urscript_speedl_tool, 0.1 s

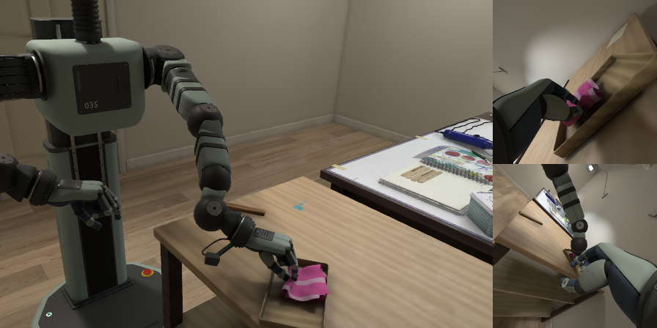R -248 412 662, 41 91 12, 88 -42 23, 16, tips 13 20 104, 13 59 105, 5 37 62, -8 33 55. L 111 518 645, 46 88 -10, -86 47 20, 0, tips 12 -37 104, 13 -49 105, 6 -38 52, -8 -36 47. Camera 544, 2 39 92, 100 -5 0

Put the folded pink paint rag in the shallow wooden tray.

speedl(in_tool([0.000, 0.000, 0.000, 0.00, 0.00, 0.00]), a=5) # right
rq_move(205) # right
set_thumb([0.000, 0.000, 0.000]) # right
set_index([0.000, 0.000, 0.000]) # right
set_middle([0.000, 0.000, 0.000]) # right
set_ring([0.000, 0.000, 0.000]) # right
speedl(in_tool([0.000, 0.017, -0.022, -0.18, -0.12, -0.19]), a=5) # left
rq_move(255) # left
set_thumb([0.000, 0.000, 0.000]) # left
set_index([0.000, 0.000, 0.000]) # left
set_middle([0.000, 0.000, 0.000]) # left
set_ring([0.000, 0.000, 0.000]) # left
